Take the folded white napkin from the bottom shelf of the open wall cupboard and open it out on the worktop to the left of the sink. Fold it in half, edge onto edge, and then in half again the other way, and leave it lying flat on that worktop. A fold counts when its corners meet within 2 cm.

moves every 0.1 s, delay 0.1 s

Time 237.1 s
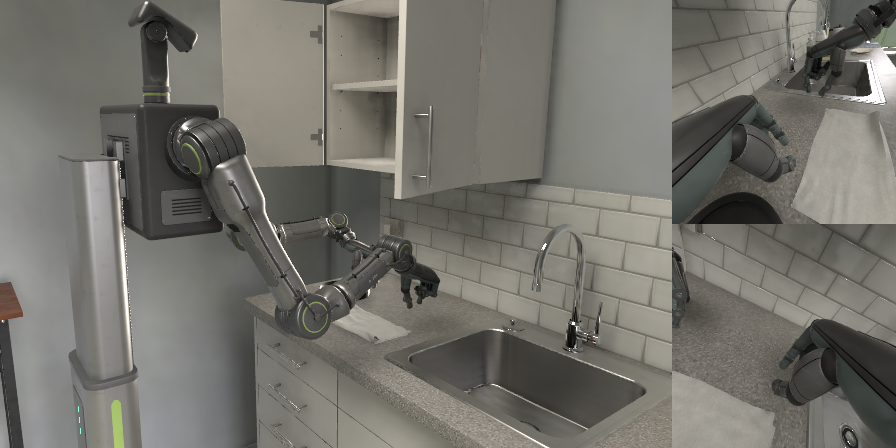C511 R559632629499597525582486556009t518537648i518575649m508552588r488548578l475546571e480610544 L527633673500588452403512521009t518464648i518425649m508448588r488452579l475453571e424590675

hold
hold
hold
hold
R498498499 L498498499
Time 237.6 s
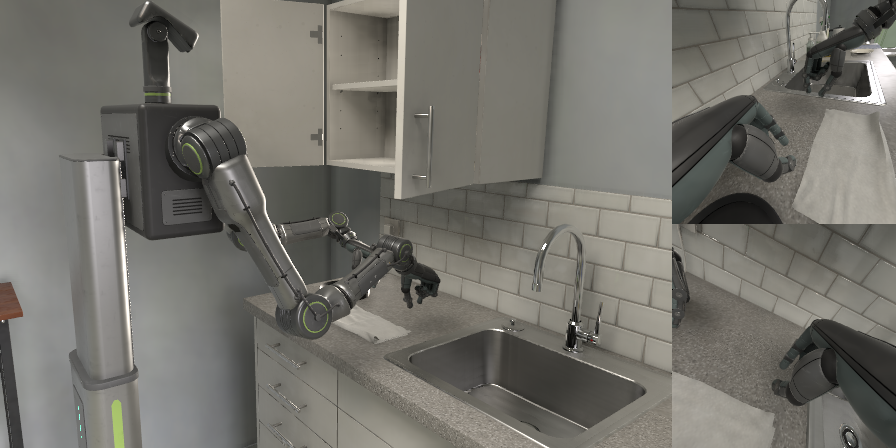C511 R559632629499597525582486556009t518537648i518575649m508552588r488548578l475546571e480610544 L527632673500587451403512521009t518464648i518425649m508448588r488452579l475453571e424590675

hold
hold
L498499499
L498499499
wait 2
R497500500499493499500t500498500i500501500 L497500499502504499500t500502500i500498500
R496501499499485499500 L495501499504507499500
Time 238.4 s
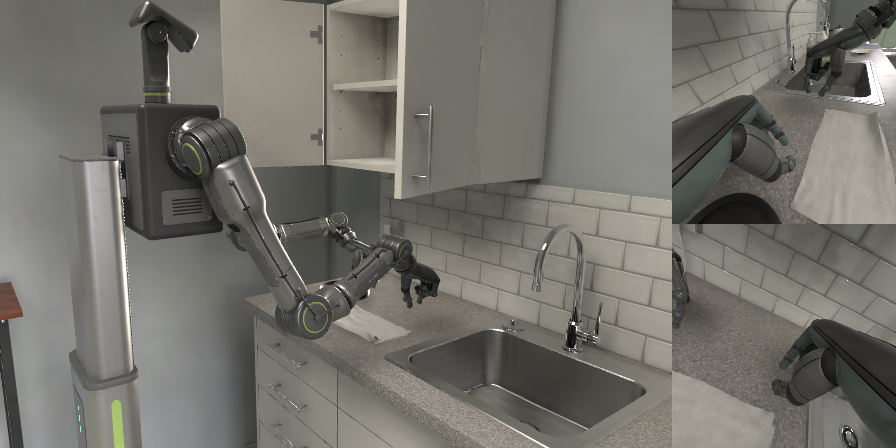C511 R559632629499597525582486556009t518537648i518575649m508552588r488548578l475546571e480610544 L527632672500587451403512521009t518464648i518425649m508448588r488452579l475453571e424590675

R495502498498478498500 L494502499505510498500
R494503498498476499500i500501500 L493502499505511498500
R494503498498475499500 L493502499505511498500
R494503498499475499500 L492502500505511498500
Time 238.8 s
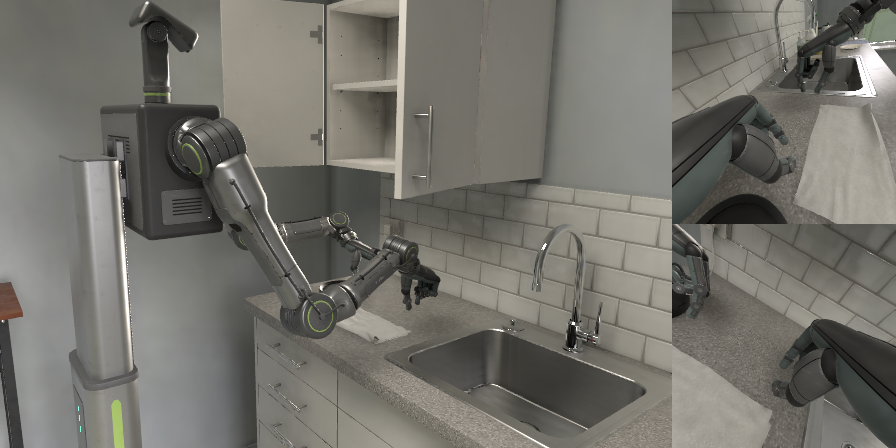C511 R558633628496597523569486571012t518535648i518576649m508552589r488548578l475546571e484609541 L525633672498590455406513531012t518465648i518424649m508448588r488452579l475453571e425589675

R494503498499475498500 L493502500506511498500
R493503498499475499500 L492503500506511498500
R493503498498475499500 L492503499506511498500
R494502498498475499500 L492503499505511498500
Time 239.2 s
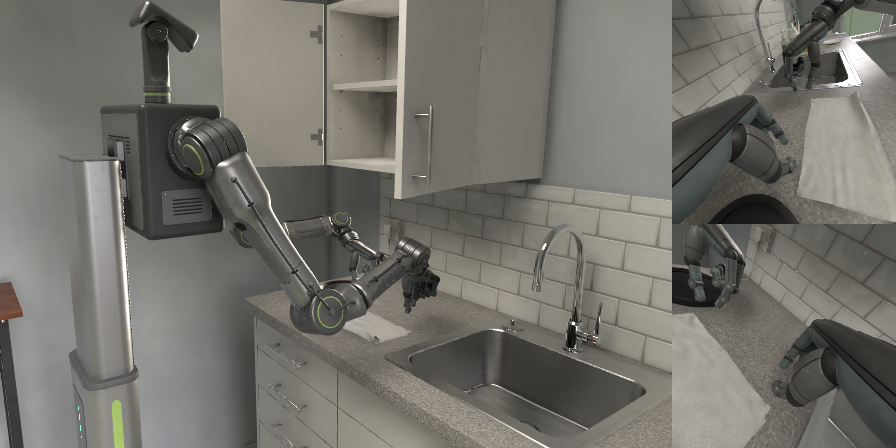C511 R556634628492598520550487586012t518535648i518576649m508552589r488548578l475546571e489606538 L524635673495592461410512541012t518466648i518424649m508448588r488452579l475453571e427587676

R493503499498475499500 L493502499505511498500
R494502499498475498500 L493502499505511498500
R493502499498475499500 L492502499505511498500
R493503498498475499500 L492503499505511498500
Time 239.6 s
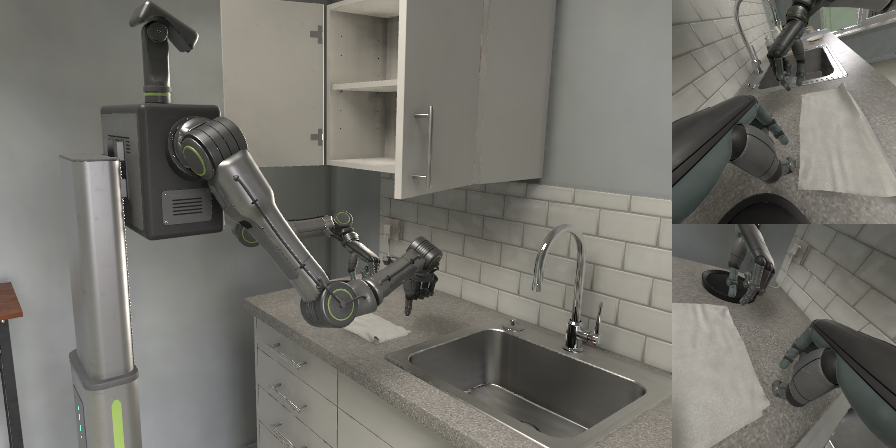C511 R554636627489598514523488597012t518535648i518576649m508552589r488548578l475546571e495602540 L522636673493594467416512553012t518466648i518424649m508448588r488452579l475453571e428586676

R493503499498475499500 L492503499505511498500
R494504499498476499500 L493503499506511498500
R494504499498476498500 L493504499506511498500
R494505499498476499500 L493505499506511498500
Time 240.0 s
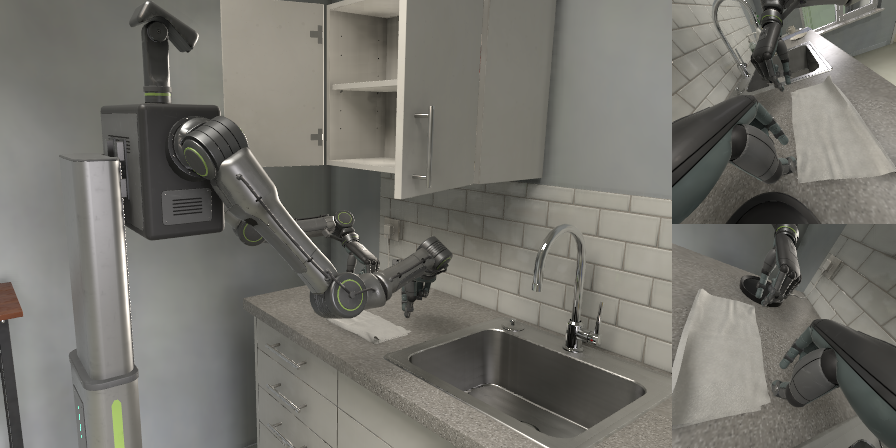C511 R552638626487599508492491599012t518535648i518576649m508552589r488548578l475546571e500598544 L519638673491596475425510565012t518466648i518424649m508448588r488452579l475453571e429585675

R493508498498475499500 L493508498505511498500
R493511499498475499500 L493511497505511498500
R493514498498475498500 L493514496505511498500
R494514499498477498500 L494514496505510498500
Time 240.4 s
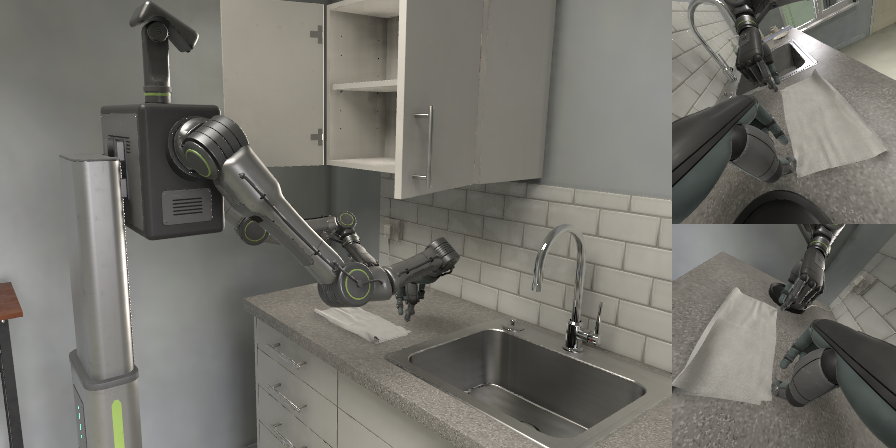C511 R551640625487599503468493594012t518535648i518576649m508552589r488548578l475546571e505593550 L518640673491598482432507573012t518466648i518424649m508448588r488452579l475453571e430585674

R496509499499483499500 L496510497504508498500
R497504499
hold
L497499499500500500500
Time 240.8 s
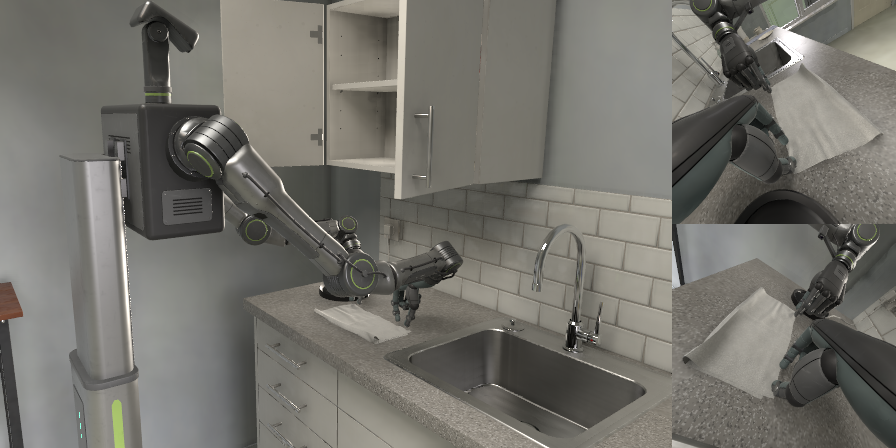C511 R550644625489599499445495584012t518535648i518576649m508552589r488548578l475546571e507589556 L517645672491599488441505581012t518466648i518424649m508448588r488452579l475453571e431584673

hold
hold
R498505500500497500500 L498505500500501500500
R498512499500495500500 L498510499500502500500
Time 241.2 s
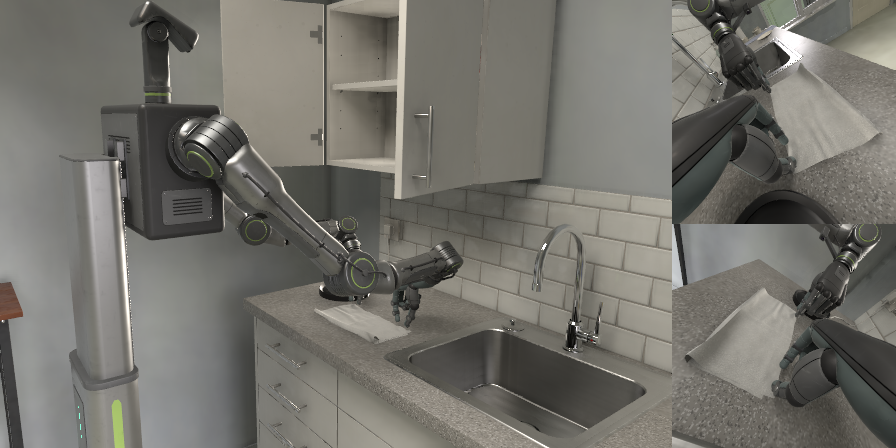C511 R550645625489599499445495583012t518535648i518576649m508552589r488548578l475546571e507589556 L517645672491599488441504581012t518466648i518424649m508448588r488452579l475453571e431585673

R498514499500495500500 L498513499
R499511499 L498510500
R499506500 L497506500
R498504499
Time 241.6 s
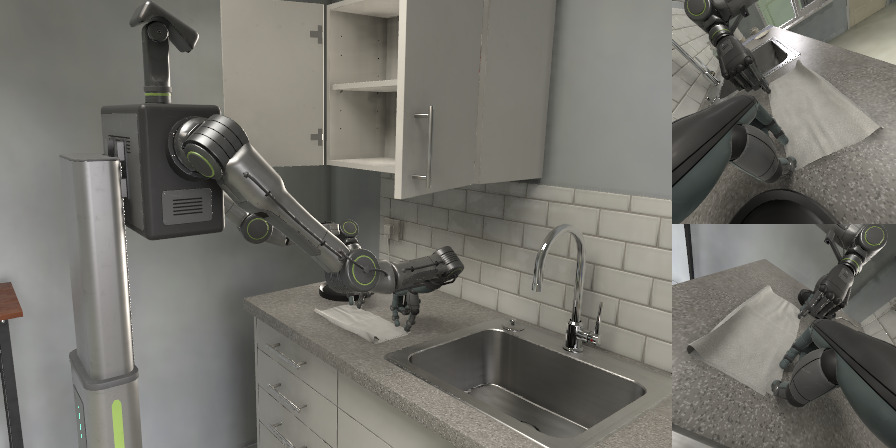C511 R550648625488599498441495581012t518535648i518576649m508552589r488548578l475546571e508588558 L517648672491599488443504582012t518465648i518424649m508448588r488452579l475453571e433583673

Lt500500501
hold
hold
Rt499498501 Lt500501501
R497502501t499501501i500496500 L498503498t500497500i500504500
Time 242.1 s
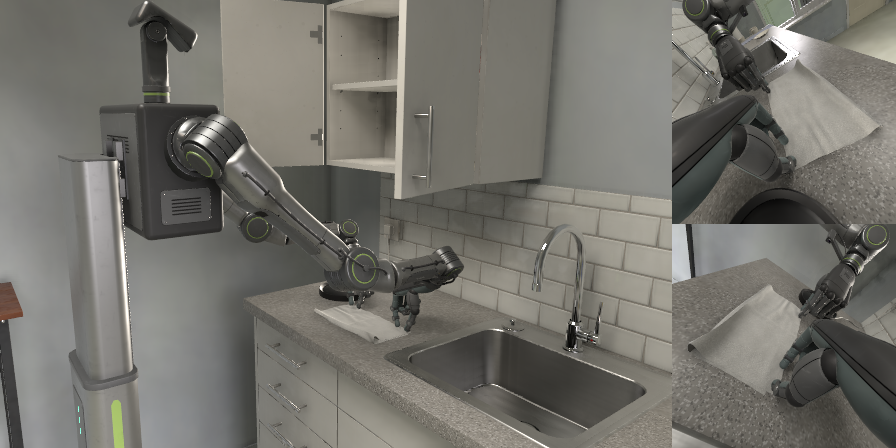C511 R550648624489599498441495580011t519536647i518576649m508552589r488548578l475546571e508587559 L517648672491599489443504582010t518464648i518424649m508448588r488452579l475453571e433582673

R495501503t499503501i500495500 L500502495t500495500i500505500
R494500505t499504500i500495500 L502502493t500495500i500505500
R493500506t499506500i500495500 L502501493t500495500i501506500
R494500505t500505500i501495500 L501501494t499495500i500505500
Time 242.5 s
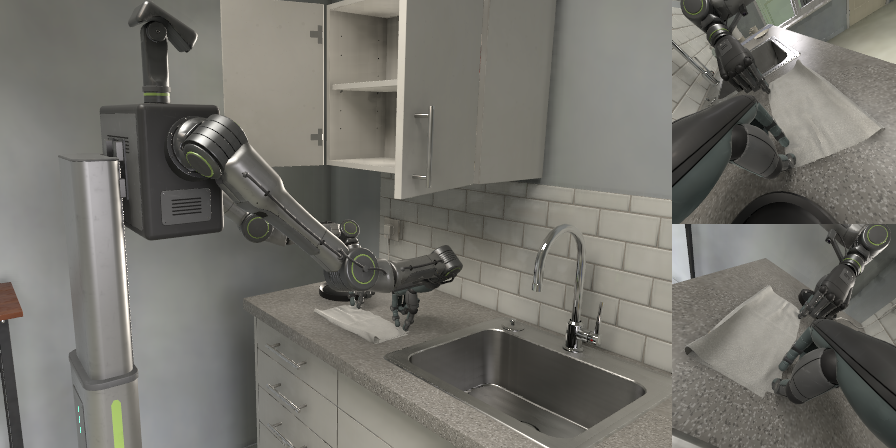C511 R549648626489599498441495580005t518539648i518571649m508552589r488548578l475546571e508587559 L517648671491599489443504582004t519460648i518429649m508448588r488452579l475453571e433582673

R495500503t500505500i501494500 L500501495t499495500i501506500
R496500502t500505500i501494500 L500501496t499496500i501506500
Rt500505500i501494500 L499501497t500495500i501506500
Rt500505500i501494499 Lt500496500i501506499
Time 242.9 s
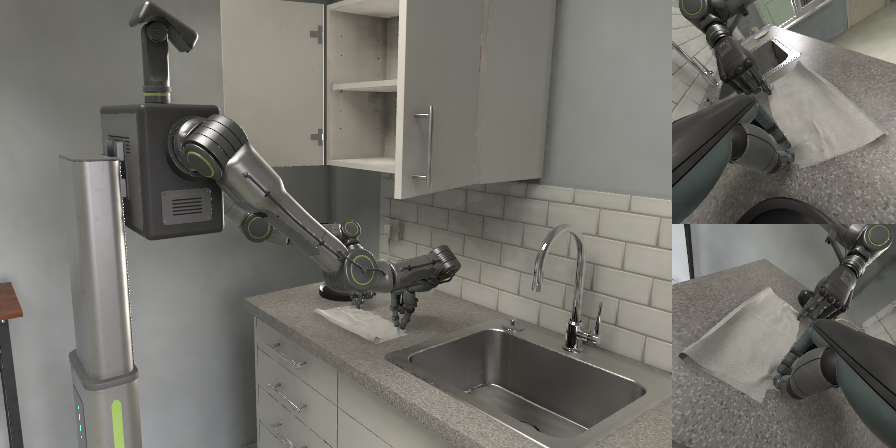C511 R548648627489599498441495580000t518544648i519566650m508552589r488548578l475546571e507588560 L518648670491599489443504582000t518455648i519435650m508448588r488452579l475453571e434582672

R498500500t500505500i501494499 L498501498t499495500i500506499
Rt499505500i500495499 Lt499497499i500504499
Rt499506500 Lt500492497i501509497m500500499r500500499l500500499
Rt500505498 Lt500487496i502514496m500500496r500500496l500500497
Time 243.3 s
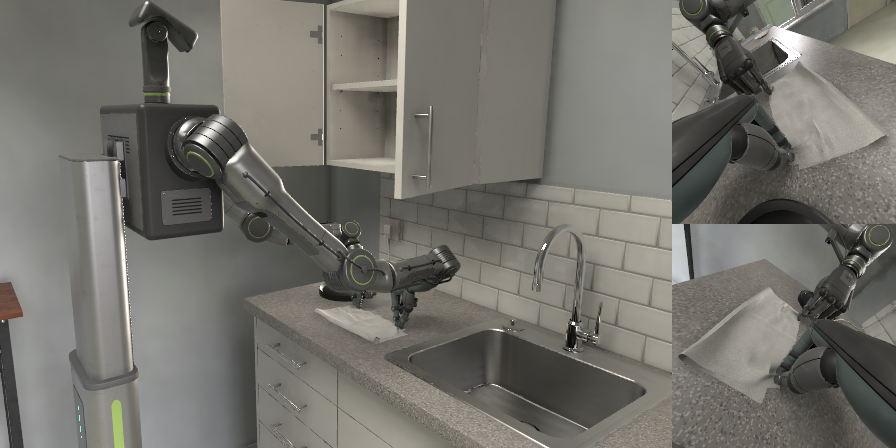C511 R548648627489599498441495580000t518548649i520561650m508552589r488548578l475546571e507588560 L518648669491599489443504582000t518454649i519437650m508448588r488452579l475453571e434582672

Rt501511496i502491497m500500497r500500498l500501498 Lt501486495i503515495
Rt501515494i502486495m500500496r500500496l501500497 Lm500500496r500500496l501499497
Rt501516495l501500497 Lm500500496r500500497l501499497
Rm500500496r500500497l501501497 Lm500500496r500500497l501499497
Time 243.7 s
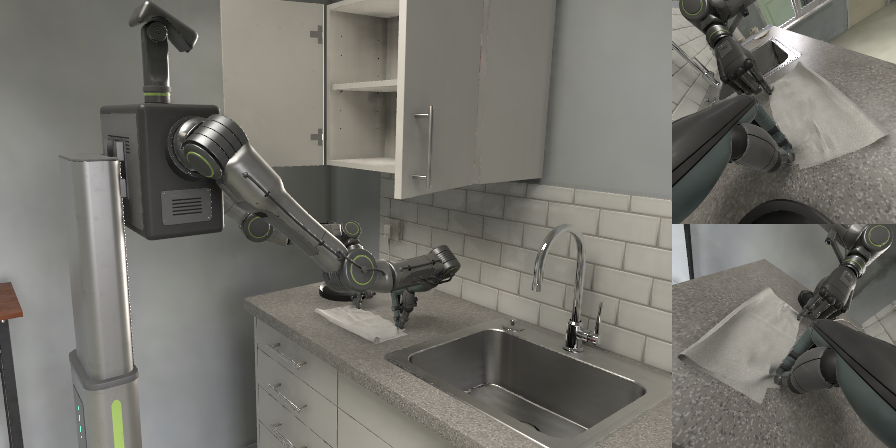C511 R548648627489599498441495580000t518548649i520560649m508552585r488548576l475547568e507588560 L519648669491599489443504582000t519454649i521438650m508448583r488452574l475453567e434582672

Rm500500496r500500497l501501497 Lm500500496r500500497l500500497
Rm500500496r500500497l500500497 Lm500500496r500499497l500500497
Rm500500496r500501497l500500497 Lr500499497
Rm500500496r500501497l500500497 Lm500500497r500499497l500499497
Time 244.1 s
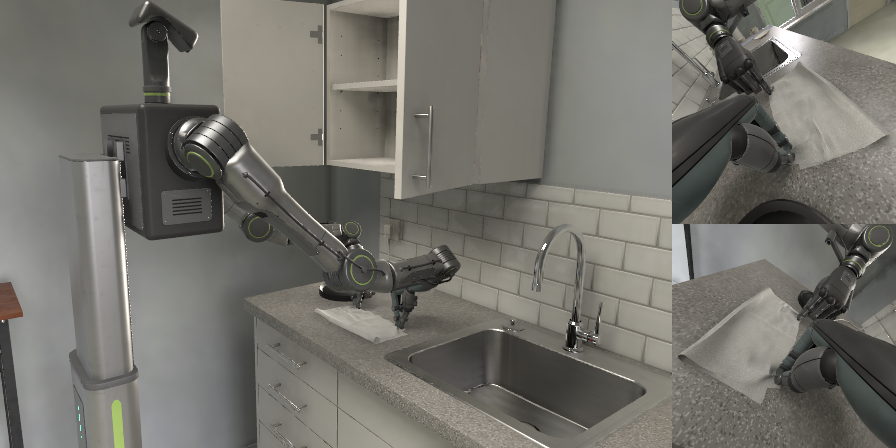C511 R548648627489599498441495580000t517548649i520560649m508552581r488548572l475547565e507588560 L519648669491599489443504582000t519455649i521438650m508448578r489452570l475452563e434582672

Rr500501497l500501497 Lm500499497
Rm500500497r500501497 Lr499499498
Rm500501497l500501499 Lm500499499r499498499l500499499
Rr499501498l500501499 Lr499498499
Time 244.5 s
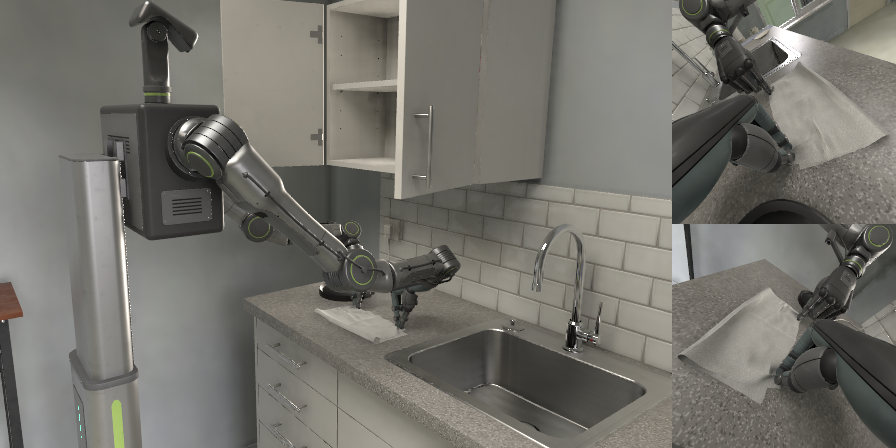C511 R548648627489599498441495580000t517548649i520560649m508552576r489549568l475548562e507588560 L519648669491599489443504582000t519455649i521438650m508447575r488451567l474451561e434582672

Rr499502499l500501499
R498499499t501515495i502488496r499502499l500501499 L497499499t500486496i501513496r500499499
R497495499 L496496499
R497491499t502514496i502489496 L495492498t500487496i501512496
R496488498t502514496 L495488498
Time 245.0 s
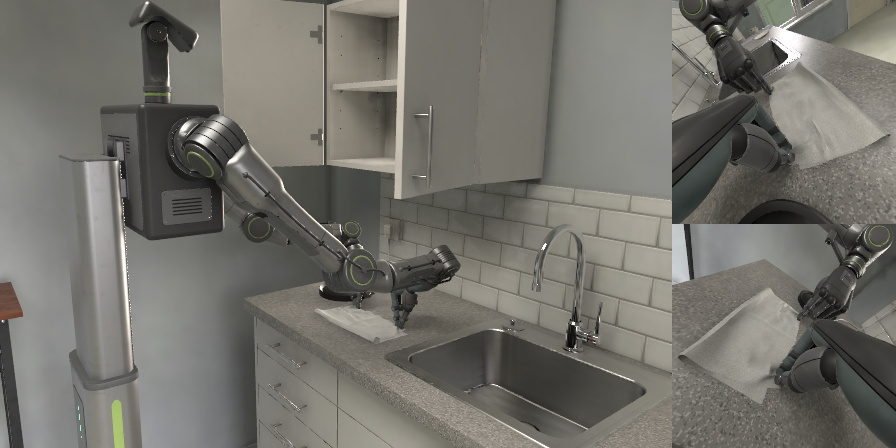C511 R548648627489599498441495580000t517548649i520560649m508553575r488551567l474550560e507588559 L518648669491599489443504582000t519455649i520438650m508447575r488449566l474450560e434582672

R495486498i502489496 L495486497i502511496
R494486497 L494486496
R495488497i502488496 L495488497
L496492498
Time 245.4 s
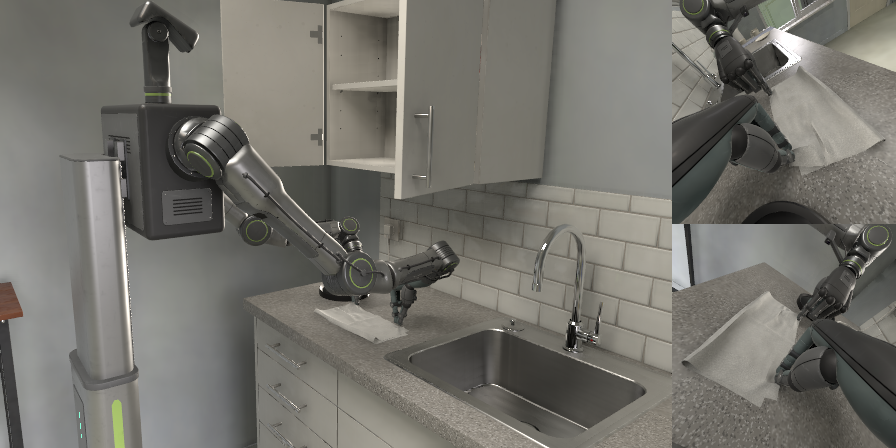C511 R547644626489599498441495580000t517550649i520562650m508553575r488551567l474550560e506590558 L517645669491599488443504582000t518455649i520439649m508447575r488449566l474450560e432585671

R498496499t502512496
Rt501501499i500499500m500499504r500499503l501499503
Rm500499508r500498506l501498506
Rm500499509r500498508l501498507
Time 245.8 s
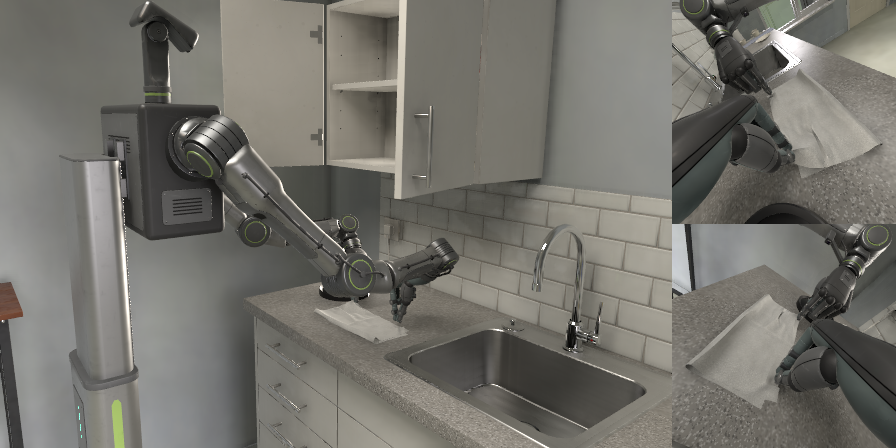C511 R546643626489599498441495580000t517549649i520562650m508553575r488551567l474550560e506590557 L517643668491599488443504582000t518455649i520439649m508447575r488449566l474450560e431585670

Rt501505498i500498499m500500507r500498507l501498506
Ri500497499m500500504
Rt500504499i500498500m500500503l500500502 Lt500486496
Ri500500501r500500501l500500501
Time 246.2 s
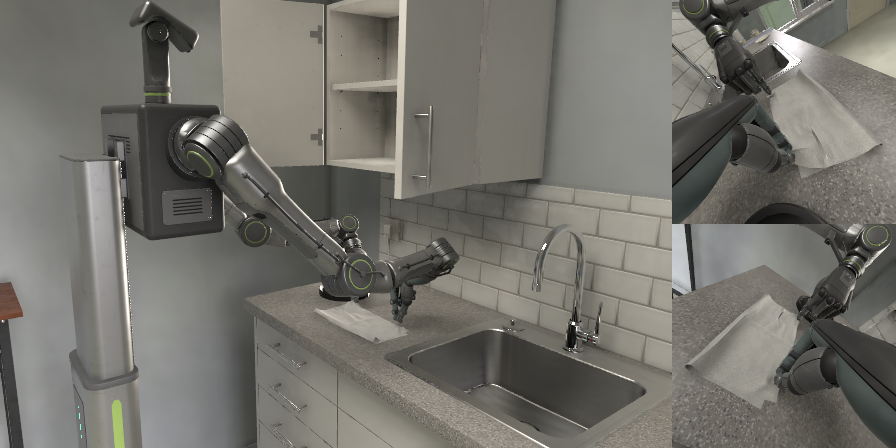C511 R546643626489599498441495580000t517547649i520561649m508552585r488548576l475546569e506590557 L517643668491599488443504582000t518456649i520439649m508447575r488449566l474450560e431585670

Rt501508498i501495499
Rt501509497i501492497m500500497r500501497l501501498
Rt501508498i501493498m500500496r500500497l501501497
Rt501509497i501492497m500500496r500500497
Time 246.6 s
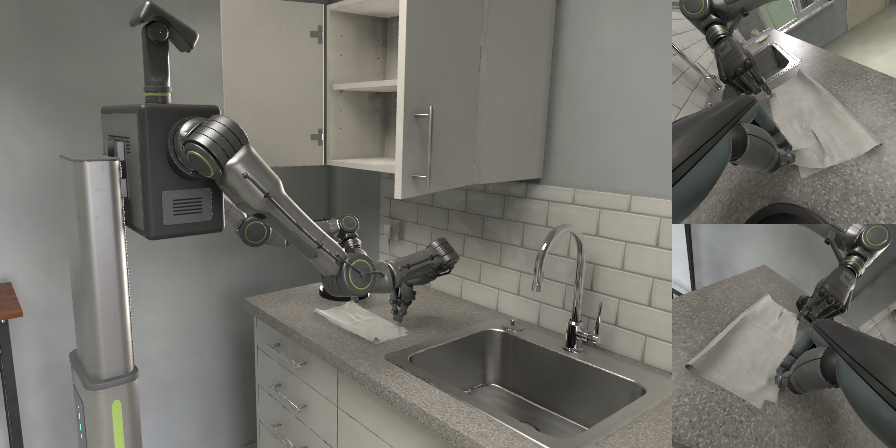C511 R546643626489599498441495580000t517549648i520562650m508552586r488548577l475547569e506590557 L517643668491599488443504582000t518456649i520440649m508447575r488449566l474450560e431585670

Rm500500496r500500497l500500497
Rt501507498i501493498
Rt501501499i500499499m500499500r500500499l500500499
Rt501490500i499511501m500500505r500500502l500500502
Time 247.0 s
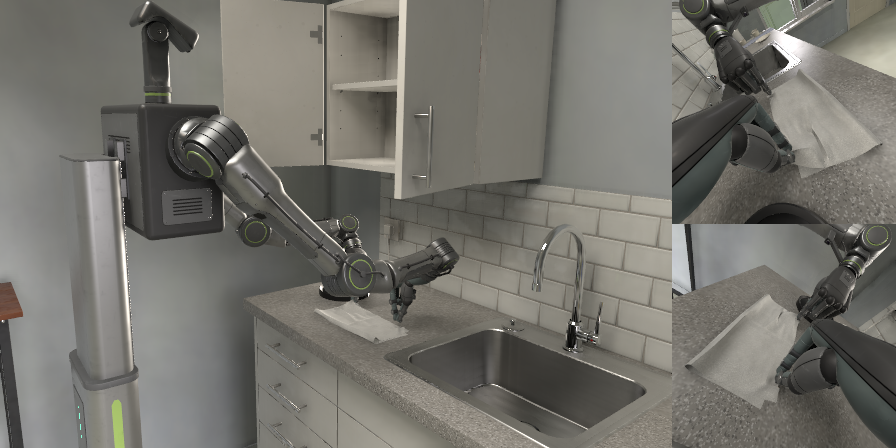C511 R546643626489599498441495580000t517549648i520563650m508552581r488548572l475547565e506590557 L517643668491599488443504582000t518456649i520440649m508447575r488449566l474450560e431585670

Rt501485500i499510499m500500507l500500504
Rt501485500i498518501r500500502
Rt500491500i498516500r500500502
Ri499508499r500500502l500500502
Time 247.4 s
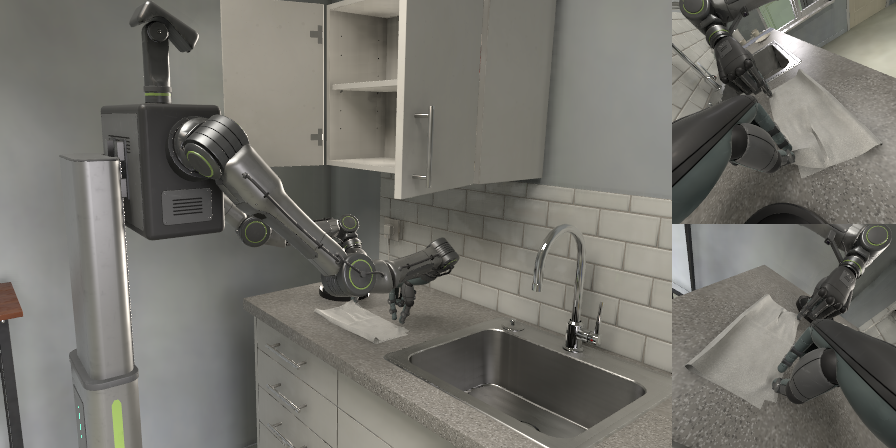C511 R546643626489599498441495580008t518536648i519571650m508552587r488548575l474547569e506590557 L517643668491599488443504582000t518456649i520440649m508447575r488449566l474450560e431585670

Rr500500502 Lt501485496
Rt500499500r500500503
Rl501499501
Li501510497
R500500500 Lt501484496
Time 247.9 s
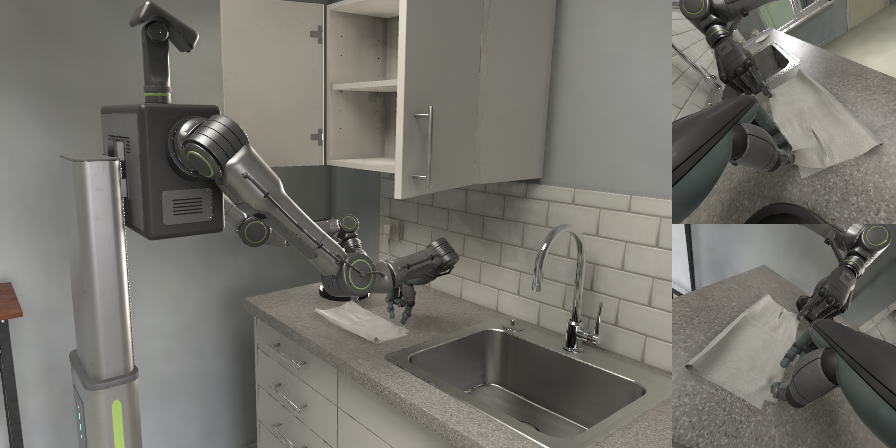C511 R546643626489599498441495580016t518532648i518579649m508552588r488548578l474547571e506590557 L517643668491599488443504582000t518456650i520440649m508447575r488449566l474450560e431585670

R501501501
R502504502
R502507502
R501510502
